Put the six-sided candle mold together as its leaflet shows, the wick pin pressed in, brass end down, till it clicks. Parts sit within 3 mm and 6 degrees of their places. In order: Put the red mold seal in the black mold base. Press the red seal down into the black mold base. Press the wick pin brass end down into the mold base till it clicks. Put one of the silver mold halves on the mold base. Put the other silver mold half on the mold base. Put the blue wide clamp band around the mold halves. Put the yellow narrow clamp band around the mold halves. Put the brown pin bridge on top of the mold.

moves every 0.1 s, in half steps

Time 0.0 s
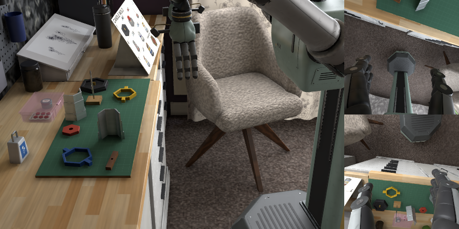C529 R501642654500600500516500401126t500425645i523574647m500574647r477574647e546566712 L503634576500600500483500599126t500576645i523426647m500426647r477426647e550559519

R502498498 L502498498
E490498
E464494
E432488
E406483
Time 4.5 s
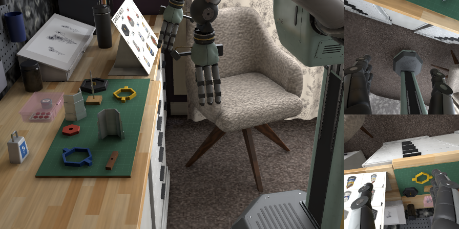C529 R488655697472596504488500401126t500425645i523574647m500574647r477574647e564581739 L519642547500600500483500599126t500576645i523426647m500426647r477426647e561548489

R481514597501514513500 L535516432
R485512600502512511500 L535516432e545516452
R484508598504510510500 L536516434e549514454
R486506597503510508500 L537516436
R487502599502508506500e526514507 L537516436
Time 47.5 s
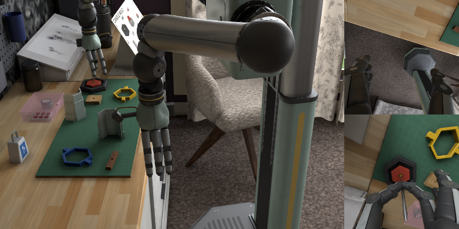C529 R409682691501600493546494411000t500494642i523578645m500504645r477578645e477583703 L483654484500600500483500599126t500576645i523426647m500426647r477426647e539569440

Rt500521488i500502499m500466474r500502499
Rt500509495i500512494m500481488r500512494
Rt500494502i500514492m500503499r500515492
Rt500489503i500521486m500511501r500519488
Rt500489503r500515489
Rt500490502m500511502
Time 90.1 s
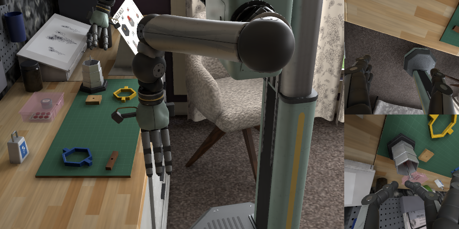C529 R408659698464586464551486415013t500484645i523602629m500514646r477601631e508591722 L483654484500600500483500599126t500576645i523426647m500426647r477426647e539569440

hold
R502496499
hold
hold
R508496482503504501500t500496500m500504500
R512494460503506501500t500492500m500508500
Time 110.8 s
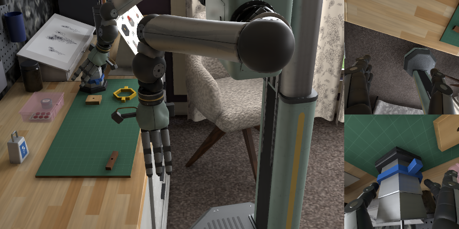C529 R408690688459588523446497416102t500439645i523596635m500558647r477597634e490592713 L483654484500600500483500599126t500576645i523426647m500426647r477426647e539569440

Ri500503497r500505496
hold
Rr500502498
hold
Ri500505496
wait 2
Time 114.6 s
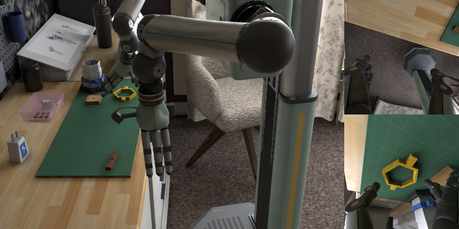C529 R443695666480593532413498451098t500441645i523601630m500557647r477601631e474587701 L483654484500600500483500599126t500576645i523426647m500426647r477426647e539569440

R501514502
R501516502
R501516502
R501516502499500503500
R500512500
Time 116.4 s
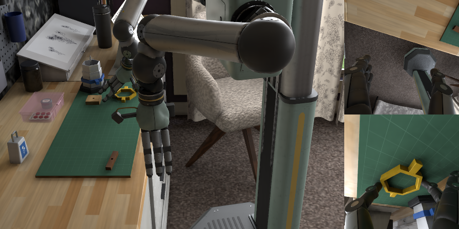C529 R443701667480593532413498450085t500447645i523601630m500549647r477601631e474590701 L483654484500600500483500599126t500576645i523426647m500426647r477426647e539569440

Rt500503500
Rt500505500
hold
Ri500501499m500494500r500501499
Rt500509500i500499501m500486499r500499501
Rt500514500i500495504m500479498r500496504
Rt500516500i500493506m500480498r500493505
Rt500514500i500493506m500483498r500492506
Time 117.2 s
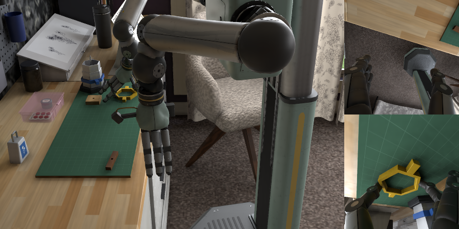C529 R443701667479593532413498450078t500448644i523597634m500544646r477597634e474590701 L483654484500600500483500599126t500576645i523426647m500426647r477426647e539569440

Rt500511500i500494505m500488499r500494505
Rt500509501i500495504m500492500r500493504
Rt500507501i500498502m500494500r500495503
Rt500506501i500501499m500495500r500498501
R502498499t500505500i500503497m500496500
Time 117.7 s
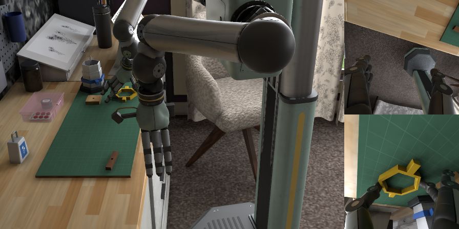C529 R443701667479593532413498450079t500448645i523591639m500545647r477588640e474590701 L483654484500600500483500599126t500576645i523426647m500426647r477426647e539569440

R502488499t500504500i500504497m500497500r500503498
R500474500i500502498r500505497
R500460500t500506500m500492499r500505497
R500448500t500509500i500497502m500487499r500499500
R497442503502496499500t500510500i500493504m500485499r500496502e513472510
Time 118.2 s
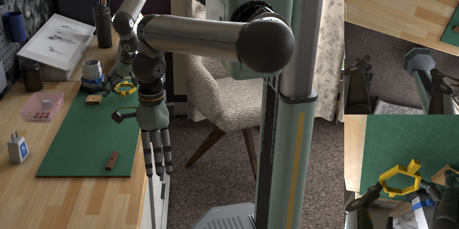C529 R443694666479593531413497450079t500449645i523593636m500546646r477593637e476587703 L483654484500600500483500599126t500576645i523426647m500426647r477426647e539569440

R492440506502492499500t500509500m500487499r500495503e515470511
R484440509500488500500t500507501i500493504m500489500r500493504
R481442512500484500500t500506500i500495503m500492500
R478444516500482500500t500505500i500498501m500493500r500497501
R478444516500482500500i500502499m500494500r500503499
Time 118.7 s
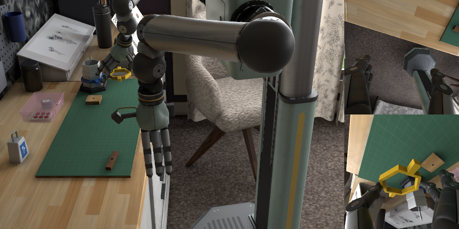C529 R438677669475593528420497440079t500449645i523584642m500546647r477584642e484582709 L483654484500600500483500599126t500576645i523426647m500426647r477426647e539569440

R476444514502484499500i500505498m500493500r500505497
R476446514502484499500m500492500e519480509
R476446514501484502500t500506500i500501499m500490499r500501499e524476512
R476446514501484502500t500507500i500499500m500489499r500498501e524478512
R474452520500484500500r500496502e521484509
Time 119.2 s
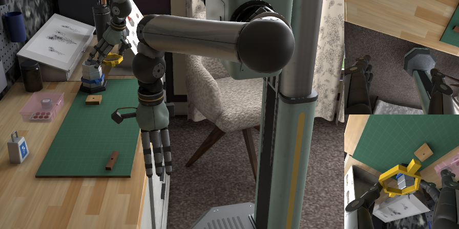C529 R431662673471592524431497428079t500449645i523588640m500546646r477588640e491577713 L483654484500600500483500599126t500576645i523426647m500426647r477426647e539569440

R467460525500484500500i500496502m500491500e516494506
R458476528500486500500t500506500i500497502m500492500r500499501
R450490531502490499500t500505500i500499500m500494500r500502499
R447496535501490502500i500503498r500504498
R449498534501490502500i500504498m500492500
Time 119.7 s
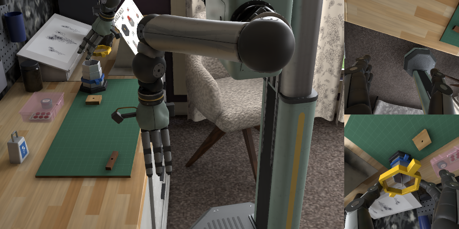C529 R419657681468593521440497420079t500449645i523586641m500546647r477587641e494577714 L483654484500600500483500599126t500576645i523426647m500426647r477426647e539569440

R452500535501490502500t500506501i500502499m500490500r500501499
R455504532501492502500t500507500i500499501r500498501
R467520525500494500500i500496502r500497502
R480534515500496500500
R492538508r500498501
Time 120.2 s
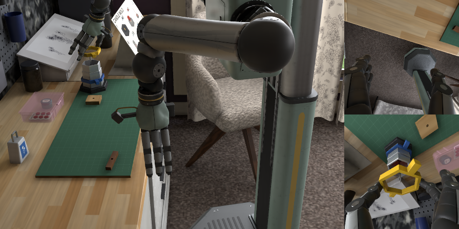C529 R408660688467593518446498416079t500449645i523586641m500546647r477586641e491578713 L483654484500600500483500599126t500576645i523426647m500426647r477426647e539569440

R501534502i500498501m500488499r500498501
R504528498t500507500i500497502r500497502
R504520498i500496502r500496502
R502510499
Rt500506500i500499500m500490499r500499500
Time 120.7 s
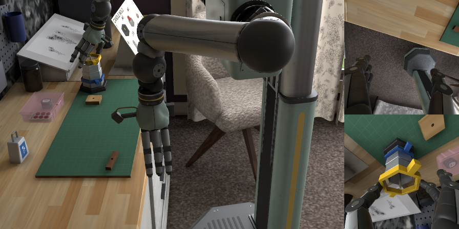C529 R407669689467593519446498416079t500449645i523582643m500546647r477581643e491581713 L483654484500600500483500599126t500576645i523426647m500426647r477426647e539569440

Ri500502499m500492500r500502499
Rt500505500i500505498r500505498
Ri500506497r500506497
R502500499t500508500i500505497m500486499r500505497
R502502499t500513500i500501500m500479498r500501499
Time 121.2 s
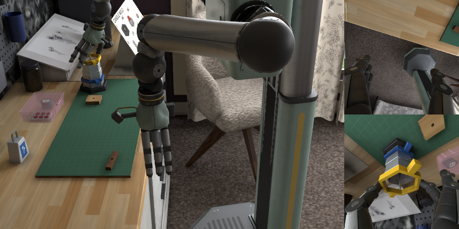C529 R407669688467593518446497416079t500449645i523587640m500545647r477587640e491581713 L483654484500600500483500599126t500576645i523426647m500426647r477426647e539569440

R503504501t500516500i500496502m500476497r500497502e498512501
R503504501i500494503m500478497r500494503
R504506500i500496502r500494503
R502504499501498502500t500513499i500495502m500482498
Rt500510500i500495502m500487499r500496502
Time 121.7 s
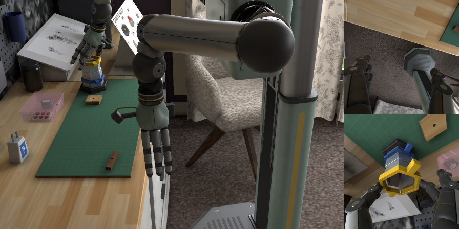C529 R407671689466592518447497415078t500449645i523581643m500545647r477581643e491583713 L483654484500600500483500599126t500576645i523426647m500426647r477426647e539569440

R503500501t500507500i500496502m500490500
Rt500506500i500501500m500492500r500501500
Rt500504500i500506498m500493500r500505498
Rt500508500i500508496m500487499r500507496
Rt500513500i500504498m500480498r500504498
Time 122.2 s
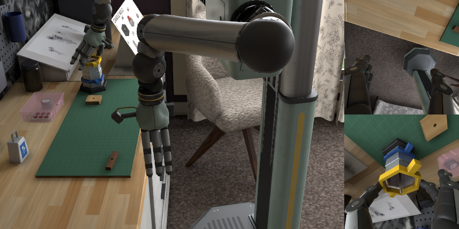C529 R408671689466592518447497415079t500449645i523584643m500546647r477584643e491583713 L483654484500600500483500599126t500576645i523426647m500426647r477426647e539569440

Rt500516500i500499500m500476497r500499500
R504500498i500497502r500496502
R504502498i500496502
R502504499t500516499i500496502r500495502
R502506499
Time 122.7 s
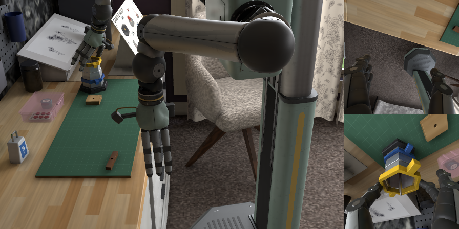C529 R408672689466592518447497415078t500449645i523581644m500545647r477580644e491583713 L483654484500600500483500599126t500576645i523426647m500426647r477426647e539569440

R503508501t500514499i500497501m500480498
R503508501t500511500i500497501m500485499r500498501
R502508499t500508500m500488499
R502506499t500511500m500483499r500500501
R502504499t500515499i500501500m500478497r500501500
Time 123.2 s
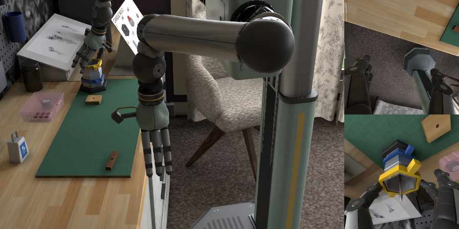C529 R408674689466592518447497415078t500449645i523578645m500545647r477578645e491584713 L483654484500600500483500599126t500576645i523426647m500426647r477426647e539569440

R502504499m500477497
R502504499i500499500r500499500
Ri500499500m500477497
hold
R503498501
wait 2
R502500499
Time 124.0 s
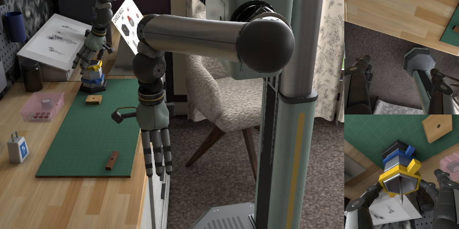C529 R408676689466592518447497415078t500450645i523578645m500545647r477578645e490584713 L483654484500600500483500599126t500576645i523426647m500426647r477426647e539569440

R502502499
R502504499
R502506499
R502508499e495508498
R503506501e496514500
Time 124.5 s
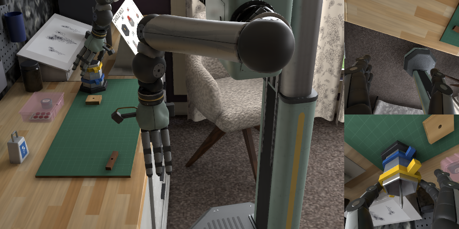C529 R408677689466592518447497415078t500450645i523578645m500545647r477578645e490585713 L483654484500600500483500599126t500576645i523426647m500426647r477426647e539569440

R503506501e496514500
R502504499e497508499
R502502499
R502500499
hold
hold
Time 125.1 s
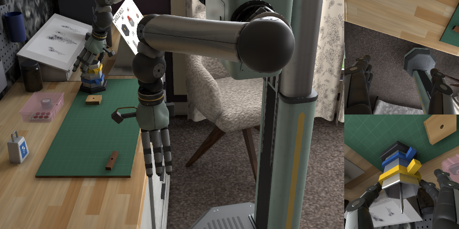C529 R408679689466592518447497415080t500449645i523578645m500546647r477578645e490587713 L483654484500600500483500599126t500576645i523426647m500426647r477426647e539569440

Rt500511500m500482499
Rt500504500m500494500
Rt500499500m500501500
hold
Rt500499500
Rt500499500m500501500
Rt500497501m500503500
Rt500491501i500508496m500508500r500508496
Rt500490500i500514492m500510500r500514492
Ri500514492r500516490
Ri500513492r500513491
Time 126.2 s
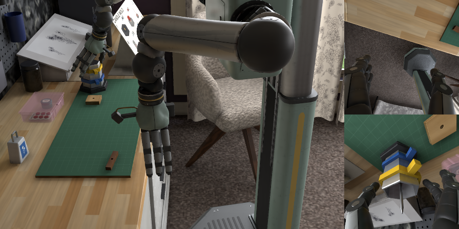C529 R408679689466592518447497415100t500439645i523589639m500556647r477589639e490587713 L483654484500600500483500599126t500576645i523426647m500426647r477426647e539569440

Rt500499500i500510493r500510493
Ri500509494
Rt500501500i500507494r500505497
Rt500502500r500504497
R503496501t500503500r500503497
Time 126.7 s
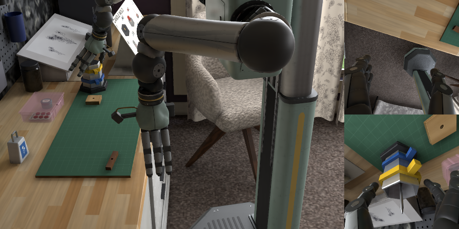C529 R408679689466592518447497415102t500438645i523601631m500558647r477600631e490587713 L483654484500600500483500599126t500576645i523426647m500426647r477426647e539569440

R504484498
R507468497r500504497
R512450493i500501500r500504496
R521440487
R540450477r500501499
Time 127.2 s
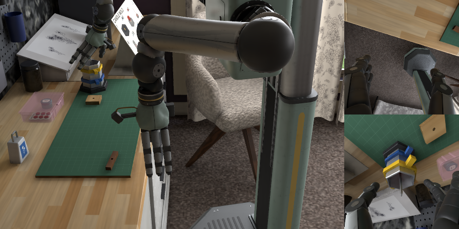C529 R410669687466592518447497415100t500440645i523603628m500558647r477602630e493586715 L483654484500600500483500599126t500576645i523426647m500426647r477426647e539569440

R555466466t500498500m500503500
R558478457t500497500
R557486448501500497500
R541496437500496496500
R527502428498494496500e459480474
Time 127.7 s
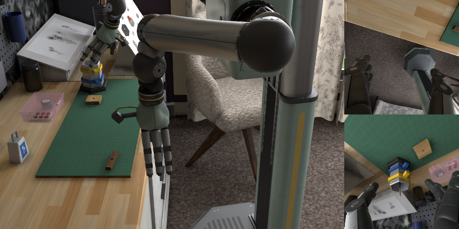C529 R424664675467592518448498415105t500438645i523603629m500560647r477602629e494585715 L483654484500600500483500599126t500576645i523426647m500426647r477426647e539569440

R518508423498494496500e453472470
R515508422498494496500e447466461
R515508422498492496500e445470456
R515508422498492496500e447476455
R516510424498492496500e447478451
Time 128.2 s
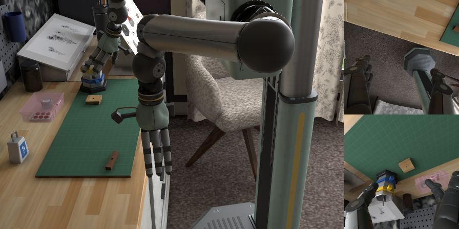C529 R428667653468594515453498412105t500437645i523603629m500560647r477602629e480577704 L483654484500600500483500599126t500576645i523426647m500426647r477426647e539569440

R514510425498492496500e449468445
R512510424498492496500e449470439
R512508424498494496500
R513508423496494495500
R514510425497492497500
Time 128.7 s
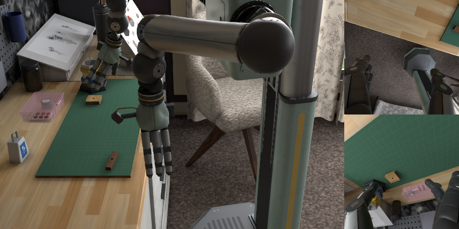C529 R431670632471595512459499409105t500437645i523603629m500560647r477602629e466571688 L483654484500600500483500599126t500576645i523426647m500426647r477426647e539569440

R514510425498492496500
R512508426498492496500e462496434
R512508424497492497500e466494429
R512506426497492497500
R514508425498492496500e473498429
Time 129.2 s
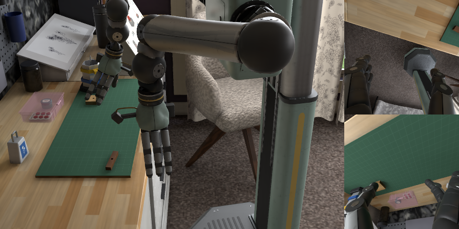C529 R434672611473596508466499406105t500437645i523603629m500560647r477602629e456570670 L483654484500600500483500599126t500576645i523426647m500426647r477426647e539569440

R512508426498494496500e478484420
R512508426498494496500e482486421
R512508426497492497500e485502433
R515508427497492497500e487510436
R515508427498492496500e489510431
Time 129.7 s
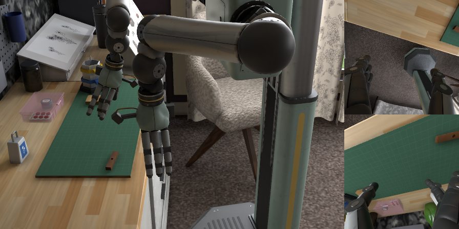C529 R438675590476597506472499404105t500437645i523603629m500560647r477602629e452569649 L483654483500600500483500599126t500576645i523426647m500426647r477426647e539569440

R512508426498492496500e491510432
R514510425497492497500e494514433
R514508425497492497500e497512436
R513508427498494496500
R513508427498494496500
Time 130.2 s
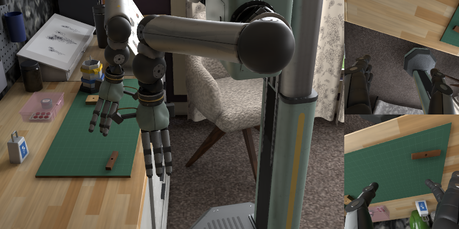C529 R441678569479598503479499402105t500437645i523603629m500560647r477602629e450572630 L483654483500600500483500599126t500576645i523426647m500426647r477426647e539569440

R513508427497492499500
R514510425497492497500
R514516429498494496500
R508530447497494499500
R508546466
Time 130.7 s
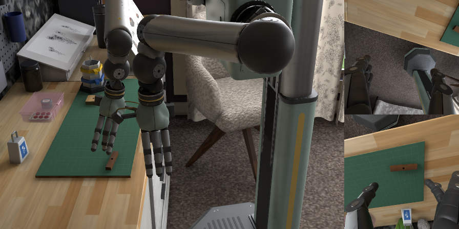C529 R444683550482598501485498401105t500437645i523603629m500560647r477602629e452578614 L483654483500600500483500599126t500576645i523426647m500426647r477426647e539568440

R505552485
R501548497
R501536502
R502524504
R503512503
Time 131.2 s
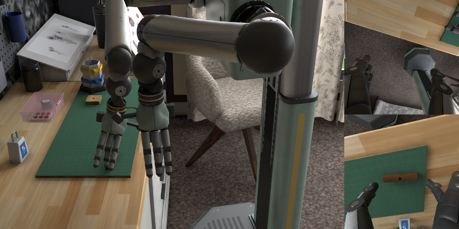C529 R444695548482598500486497401105t500437645i523603629m500560647r477602629e452586611 L483654484500600500483500599126t500576645i523426647m500426647r477426647e539568440

R501502502500500500500
hold
hold
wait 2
R502498504
hold
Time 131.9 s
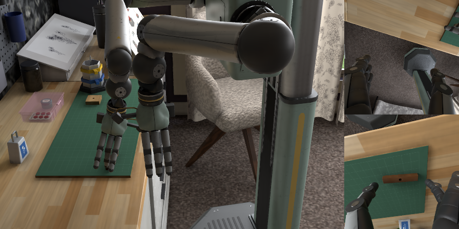C529 R444695548482598500486497401105t500437645i523603629m500560647r477602629e452587611 L483654483500600500483500599126t500576645i523426647m500426647r477426647e539568440

R502498504
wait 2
R499504503
R499508503
R501514502
R502516504
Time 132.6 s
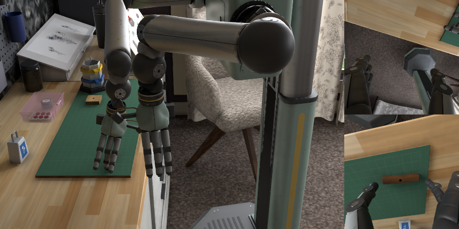C529 R444697548482598500486497401105t500437645i523603629m500560647r477602629e452588611 L483654483500600500483500599126t500576645i523426647m500426647r477426647e539568440

R500514504
R499512503
R501510502
R501508502
hold
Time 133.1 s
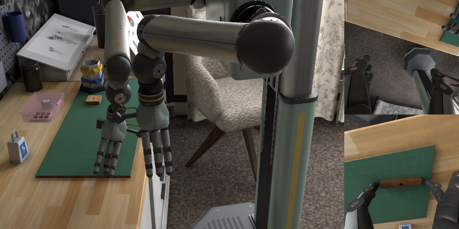C529 R444701548482598500486497401105t500437645i523603629m500560647r477602629e452591610 L483654483500600500483500599126t500576645i523426647m500426647r477426647e539568440

hold
R501500502499500498500
Rt500500499
hold
R503500503
